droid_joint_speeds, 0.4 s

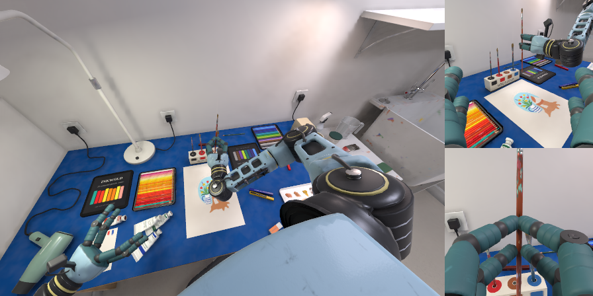R joints 54 48 -105 112 -37 -106 -149, 503 -274 247, 88 -48 5, -47 -88 -9, 0, tips 19 -6 130, 19 6 129, -19 9 131, -19 -9 131. L joints -27 50 -8 120 142 -41 -17, 366 118 258, 38 -93 0, -93 -38 0, 112, tips 19 66 131, 19 -66 131, -19 -66 131, -19 66 131. Torso joints 763. Base. Head -34 49. Camera 117 -44 720, 54 -37 -75, -56 -83 0

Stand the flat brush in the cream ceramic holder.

[0.05, -0.17, 0.05, -0.31, 0.09, 0.17, -0.11, 1.00, 0.000, 0.000, 0.000, 0.000, 0.000, 0.000, 0.000, 0.000, 0.000, 0.000, 0.000, 0.000, 0.00, 0.00, 0.00, 0.00, 0.00, 0.00, 0.00, 0.00, 0.000, 0.000, 0.000, 0.000, 0.000, 0.000, 0.000, 0.000, 0.000, 0.000, 0.000, 0.000, 0.000, 0.000, 0.000, 0.000, 0.00, 0.00]
